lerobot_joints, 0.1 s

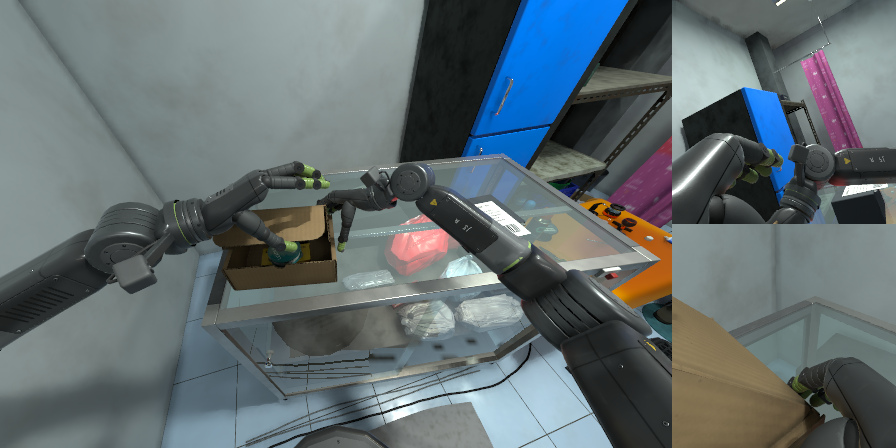R joints 80 16 -60 80 -90 61 -163, 546 98 53, -39 46 -80, 70 71 7, 96, tips 15 -13 123, 21 98 126, 4 106 126, -13 107 122, -28 104 102. L joints 55 71 -34 135 90 -19 14, 437 104 195, 29 -75 -59, -52 40 -76, 96, tips 14 9 122, 21 -106 124, 4 -106 125, -13 -107 122, -28 -103 103. Torso joints 158. Base. Head 8 32. Camera 184 14 427, 72 12 -69, 14 -99 -3
{"right_j1.pos": 80.5, "right_j2.pos": 16.3, "right_j3.pos": -59.9, "right_j4.pos": 79.6, "right_j5.pos": -89.9, "right_j6.pos": 60.7, "right_j7.pos": -162.6, "right_grip.pos": 100, "right_thumb_x.pos": 14.7, "right_thumb_y.pos": -12.7, "right_thumb_z.pos": 122.8, "right_index_x.pos": 20.6, "right_index_y.pos": 98.0, "right_index_z.pos": 126.1, "right_middle_x.pos": 4.3, "right_middle_y.pos": 106.5, "right_middle_z.pos": 125.6, "right_ring_x.pos": -12.5, "right_ring_y.pos": 106.7, "right_ring_z.pos": 122.0, "right_little_x.pos": -28.2, "right_little_y.pos": 104.2, "right_little_z.pos": 102.3, "left_j1.pos": 54.8, "left_j2.pos": 70.6, "left_j3.pos": -33.8, "left_j4.pos": 134.7, "left_j5.pos": 89.7, "left_j6.pos": -18.7, "left_j7.pos": 14.1, "left_grip.pos": 100, "left_thumb_x.pos": 13.9, "left_thumb_y.pos": 8.6, "left_thumb_z.pos": 122.4, "left_index_x.pos": 20.8, "left_index_y.pos": -106.1, "left_index_z.pos": 124.0, "left_middle_x.pos": 4.1, "left_middle_y.pos": -106.2, "left_middle_z.pos": 125.0, "left_ring_x.pos": -12.9, "left_ring_y.pos": -107.1, "left_ring_z.pos": 121.9, "left_little_x.pos": -27.9, "left_little_y.pos": -103.2, "left_little_z.pos": 102.9, "t1.pos": 158.4, "forward.pos": 0.0, "left.pos": 0.0, "turn_left.pos": 0.0, "pan.pos": 8.0, "tilt.pos": 32.0}

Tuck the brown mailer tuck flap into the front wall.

{"right_j1.pos": 80.5, "right_j2.pos": 16.2, "right_j3.pos": -59.9, "right_j4.pos": 79.6, "right_j5.pos": -89.9, "right_j6.pos": 60.7, "right_j7.pos": -162.7, "right_grip.pos": 100, "right_thumb_x.pos": 14.8, "right_thumb_y.pos": -12.6, "right_thumb_z.pos": 122.9, "right_index_x.pos": 20.8, "right_index_y.pos": 96.7, "right_index_z.pos": 126.4, "right_middle_x.pos": 4.4, "right_middle_y.pos": 106.3, "right_middle_z.pos": 125.7, "right_ring_x.pos": -12.5, "right_ring_y.pos": 106.7, "right_ring_z.pos": 122.0, "right_little_x.pos": -27.8, "right_little_y.pos": 104.5, "right_little_z.pos": 101.8, "left_j1.pos": 55.8, "left_j2.pos": 70.4, "left_j3.pos": -33.5, "left_j4.pos": 135.0, "left_j5.pos": 89.0, "left_j6.pos": -19.4, "left_j7.pos": 15.8, "left_grip.pos": 100, "left_thumb_x.pos": 13.1, "left_thumb_y.pos": 7.8, "left_thumb_z.pos": 122.5, "left_index_x.pos": 20.7, "left_index_y.pos": -106.3, "left_index_z.pos": 124.2, "left_middle_x.pos": 4.1, "left_middle_y.pos": -106.1, "left_middle_z.pos": 125.4, "left_ring_x.pos": -12.8, "left_ring_y.pos": -106.3, "left_ring_z.pos": 121.9, "left_little_x.pos": -28.3, "left_little_y.pos": -104.4, "left_little_z.pos": 101.9, "t1.pos": 158.4, "forward.pos": 0.0, "left.pos": 0.1, "turn_left.pos": 0.0, "pan.pos": 8.0, "tilt.pos": 32.0}
